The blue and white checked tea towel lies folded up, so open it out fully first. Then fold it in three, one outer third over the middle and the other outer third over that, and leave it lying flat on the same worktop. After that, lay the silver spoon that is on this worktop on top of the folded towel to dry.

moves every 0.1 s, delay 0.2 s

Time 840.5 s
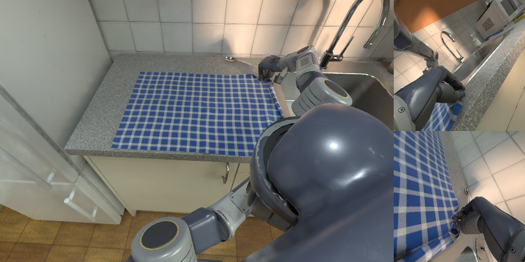C551 R576637440509593535429482568000t516541625i522554627m502547626r488547622l472549609e571579335 L581638347535580549449560438000t515460625i521448626m505448626r488453622l473451609e488594261

R488486500499516506500e521492487 L482486500
R487486501499516506500e515487492 L483486500500499500500
R488487501499516507500 L483487500500498500500
R488487501499516507500 L484487500
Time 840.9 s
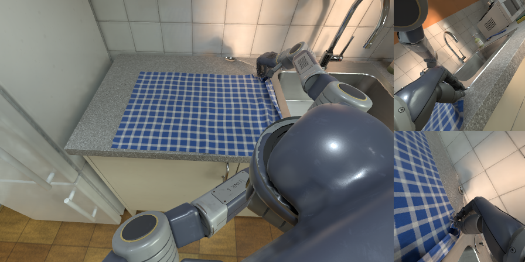C551 R572633441510594531445479581000t516541625i522554627m502547626r488547622l472549609e578578330 L575632347534580549450560437000t515460625i521448626m505448626r488453622l473451609e480596264

R488488501499516506500 L483487500500499500500e479496509
R487488501499516506500 L483488500500499500500
R487489501499516508500 L482489501499498499500
R487490501499515509500 L481490501499497498500
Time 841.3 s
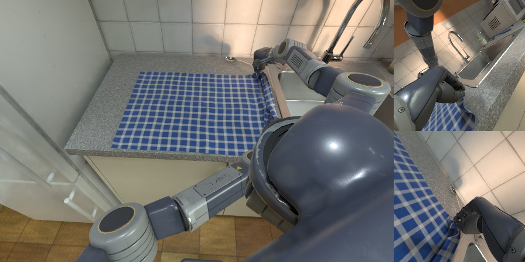C551 R567627442508596528468476592000t516541625i522554627m502547626r488547622l472549609e582571328 L568627348533580550452560436000t515460625i521448626m505448626r488453622l473451609e470596268

R486492501500514510500 L480491501498497497500
R486493501501514511500 L480492501497497496500
R485494501501514512500e492479506 L479494502497496496500
R485494501501514512500 L479495502497496496500
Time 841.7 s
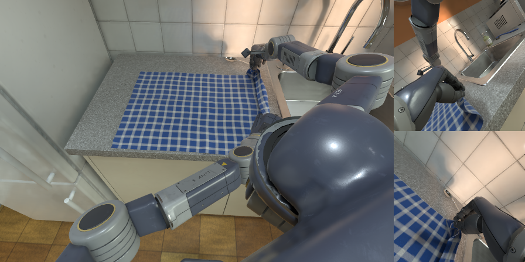C551 R561624443501597526492474596000t516541625i522554627m502547626r488547622l472549609e581561331 L559622349534580549457560433000t515460625i521448626m505448626r488453622l473451609e462596269

R485494501501514512500 L478495501496497495500
R484495501501513512500 L478495501496497495500
R485496501501513512500 L478495501497496496500
R485496501501514512500 L478496501497496496500
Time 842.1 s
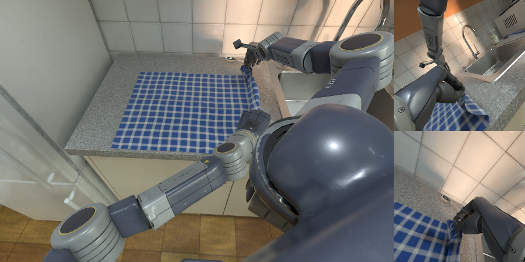C551 R554622444489595528516474595000t516541625i522554627m502547626r488547622l472549609e577553333 L550620350537580547465559427000t515460625i521448626m505448626r488453622l473451609e454598269

R485497501501514512500e491495505 L479496501497496495500
R484497501501513512500 L479496502497497495500e484501498
R484498501501513511500 L478497502496497496500
R484498501501513511500 L477497502496496496500
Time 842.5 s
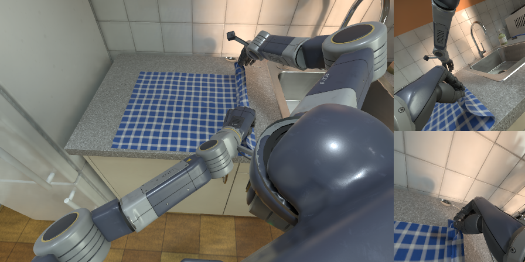C551 R547620445479592533539477589000t516541625i522554627m502547626r488547622l472549609e574550336 L541617351540580545473557423000t515460625i521448626m505448626r488453622l473451609e447600267

R481500501501512512500 L475500501494495493500
R479500501501511513500 L471501502492493490500
R476502502500510513500 L469503503491493488500
R476503502500510512500 L469504503491493488500
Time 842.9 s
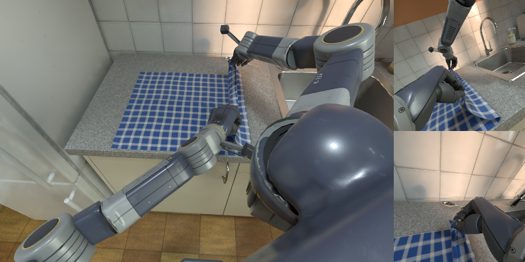C551 R539619446470587539558485580000t516541625i522554627m502547626r488547622l472549609e571552338 L530617352544579541484553416000t515460625i521448626m505448626r488453622l473451609e440602265

R476504502500509512500 L469506503491492489500e484506490
R477505502501509512500 L470506502491493489500
R479504502501508510500e486505507 L473506502491494490500
R481503502500507509500 L476505502492494491500
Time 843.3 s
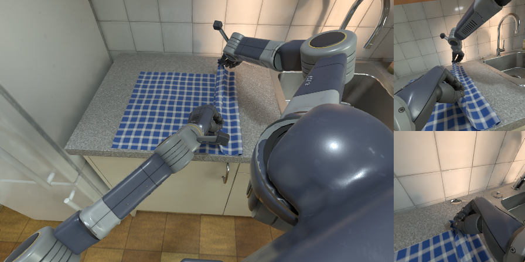C551 R528620448460580544571497571000t516541625i522554627m502547626r488547622l472549609e566556341 L517619354554576536502542409000t515459625i521448626m505448626r488453622l473451609e433605260

R484503501500507509500 L478504502493494491500
R485503501500506508500 L480504501494495492500
R491501500501504504500 L489503500
L496501499499499499500
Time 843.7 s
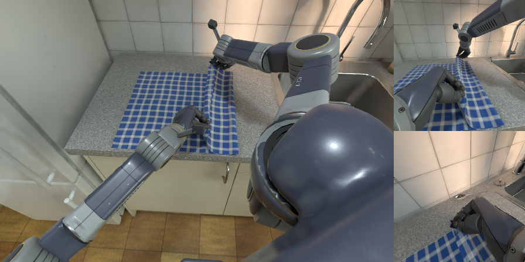C551 R521622449454575548577506563000t516541625i522554627m502547626r488547622l472549609e561558343 L508620355561572533515531406000t515459625i521448626m505448626r488453622l473451609e428607256

R500500499500500500500
R500500499
hold
hold
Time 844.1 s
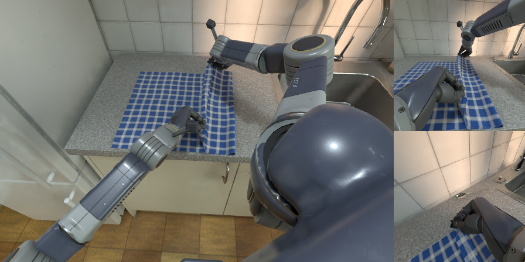C551 R518622450454573550579509560000t516541625i522554627m502547626r488547622l472549609e559559344 L505621355563571532518527405000t515459625i521448626m505448626r488453622l473451609e427608255

hold
hold
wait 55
R494505500499503502500 L492506499499500499500
R488510502498505504500 L484511500498499497500
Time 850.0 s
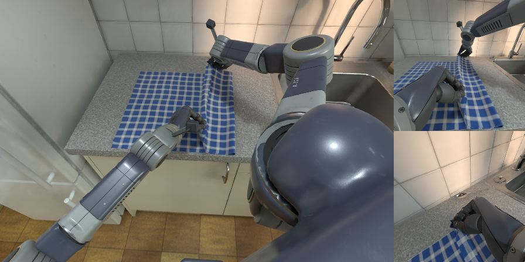C551 R518622450453573550579509561000t516541625i522554627m502547626r488547622l472549609e559559344 L505621355563571532518527405000t515459625i521448626m505448626r488453622l473451609e427608255

R485511502498505504500 L481513500498498497500
R487510502499506504500 L484512499499498497500
R489510501499505504500 L486512499499499498500
R491509501498504503500 L488511499499499498500
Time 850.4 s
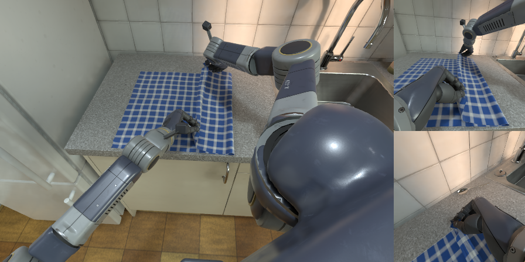C551 R514625451453572551582514556000t516541625i522554627m502547626r488547622l472549609e555562346 L499624356564570532520524405000t515459625i521448626m505448626r488453622l473451609e425609253

R492510501498504503500 L489511499499499498500
R492511501498504503500 L489512499499499499500
R492510501498504503500 L489513499499499499500e494499497
R493510501499503502500 L491512499499499499500
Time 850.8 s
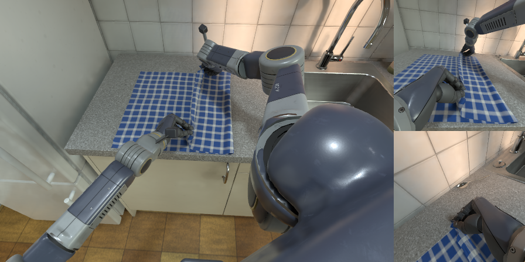C551 R509630452453571552585521549000t516541625i522554627m502547626r488547622l472549609e549566347 L493630356566568532523522405000t515459625i521448626m505448626r488453622l473451609e422610250

R496506500500502501500 L494507499
hold
hold
hold
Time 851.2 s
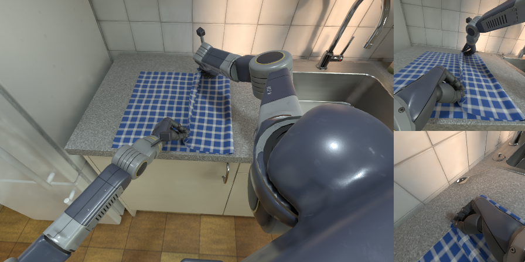C551 R507634453453571553586524545000t516541625i522554627m502547626r488547622l472549609e544570348 L490634356567568532524521405000t515459625i521447626m505448626r488453622l473451609e421610249

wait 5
R500500499500500500500t503534483i497478491m503492495r499502500l500502500 Lt505466482i498519491m500511494r500498500l499498500
Rt501516492i499494497m502504498r499509501l498507501 Lt503484492i499506496m499500497r499490501l498492501
Rt499491499i499510499m501514500r499518502l498518501 Lt501509499i500489500m499487499r499480500l498480501
Rt498481499i499517499m499522499r500519500l500519501 Lt501520500i500484500m500483499r499479500l500476500
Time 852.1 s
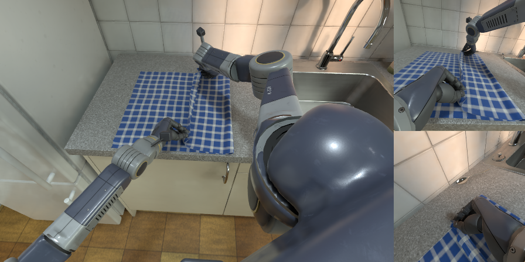C551 R507634453453571552586524545000t516541625i522554627m503547626r488547622l472549609e544570348 L490634356566568532524521405000t515459625i521447626m505447626r488453622l473451609e421610249

Rt498477500i499517499m500521500r501513499l501514500 Lt501523501i500483500m500483500r501485500l501483499
Rt499485500i500511499m500513499r501507498l501507499 Lt500515500i500489499m500491500r501492499l501493499
Rt500495500m500504500r500505499l501506499 Lt500505500i500496499m500497500l501498499
Rt500501500i500500499r500504500
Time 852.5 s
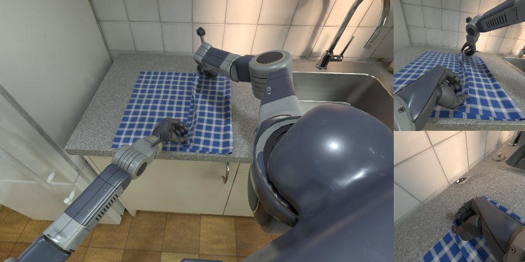C551 R507634453453571552586524545026t515526624i521568626m504568625r487566622l471568610e544570348 L490634356566568532524521405027t515474624i521432626m504431625r487431622l472428610e421610249

Ri500499501 Lt500499500
hold
hold
hold
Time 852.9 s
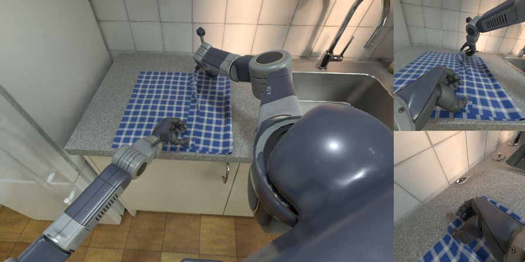C551 R507634453453571553586524545035t515522624i521572625m504572625r487572622l472574609e544570348 L490634356566568532524521405035t515479624i521428625m504428625r488428621l472426609e421610249

hold
hold
R500495499 L496497499
R498486500 L487489500
R498481499499498498500e501487501 L484484500500501502500
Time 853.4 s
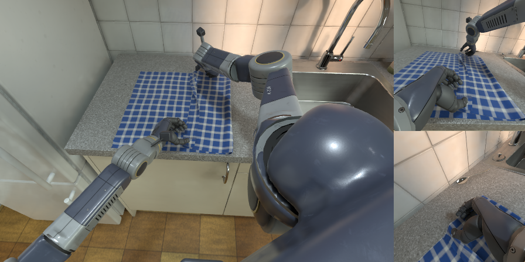C551 R507634453453571552586524545034t515523624i521571626m504572625r488572622l472574609e544570348 L490634356566568532524521405035t515478624i521428625m504428625r488428621l473426609e421610249

R500484497498494495500e503486501 L490486500499502506500
R503489496498491492500 L497490500498502510500
R505492495497490490500 L502492500498503512500
R504493494497488489500 L503492500499503513500
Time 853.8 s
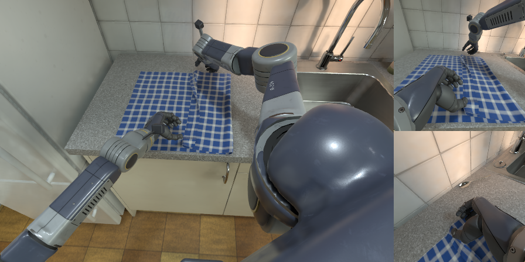C551 R507627452454574548584520550034t515523624i521571626m504572625r488572622l472574609e545565348 L485628357563572530521521405035t515478624i521428625m504428625r488428621l473426609e416606250

R504493494497488489500 L503492501499503514500
R505494493496488488500 L503493501498503514500
R505494493496488488500 L503493500498503514500
R505494494497488489500 L504493500498503513500
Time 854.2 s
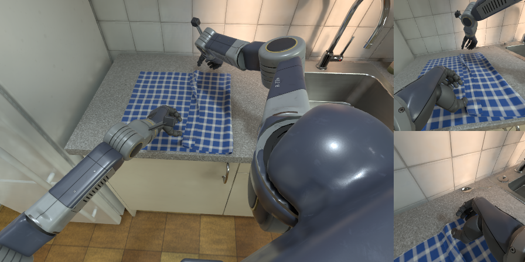C551 R509624450459584537577509563034t515523624i521571626m504572625r488572622l472574609e547562348 L485625357548584525513522403035t515478624i521428625m504428625r488428621l473426609e416599256

R505494494497488489500 L504493500498503513500e505478516
R504495494497491491500 L503495500499503511500
L501497500500502506500
R500499498500499499500
